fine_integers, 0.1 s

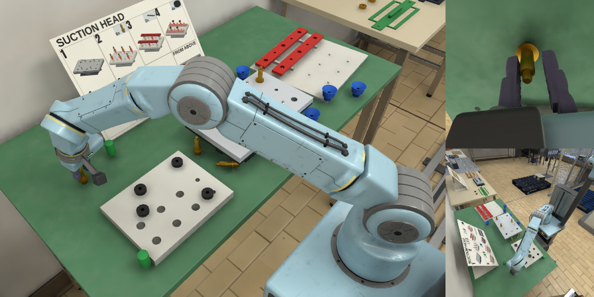R 685 322 44, 20 6 -98, 26 -97 -1, 23. Base. Camera 23 507 769, 47 -50 -73, -73 -68 0
68544,32170,4380,-30668,-3974,-3189,2262,0,0,0

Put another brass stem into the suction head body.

68547,32170,4474,-30669,-3975,-3187,0,0,0,0
